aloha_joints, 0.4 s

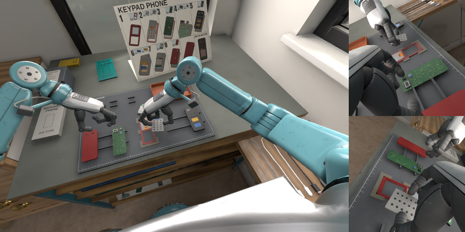R joints 49 24 -45 101 75 -82 -20, 422 -39 37, -21 6 -98, 20 98 2, 22, tips 17 21 107, 17 72 108, 6 45 63. L joints 56 29 -39 83 91 -99 -42, 449 146 55, -35 0 -94, -1 100 0, 29, tips 16 -17 107, 16 -77 107, 6 -43 74. Torso joints 295. Base. Camera 143 -20 480, 56 -16 -81, -28 -96 0
[0.976, 0.510, -0.688, 1.449, 1.588, -1.721, -0.733, 0.30, 0.016, -0.017, 0.107, 0.016, -0.077, 0.107, 0.006, -0.043, 0.074, 0.864, 0.427, -0.790, 1.764, 1.305, -1.434, -0.357, 0.23, 0.017, 0.021, 0.107, 0.017, 0.072, 0.108, 0.006, 0.045, 0.063, 0.295, 0.000, 0.000, 0.000]

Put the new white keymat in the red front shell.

[0.976, 0.510, -0.688, 1.449, 1.588, -1.720, -0.733, 0.30, 0.016, -0.016, 0.106, 0.017, -0.077, 0.107, 0.006, -0.044, 0.074, 0.948, 0.272, -0.895, 1.579, 1.350, -1.531, -0.464, 0.07, 0.017, 0.026, 0.105, 0.018, 0.064, 0.106, 0.006, 0.045, 0.063, 0.295, 0.000, 0.000, 0.000]
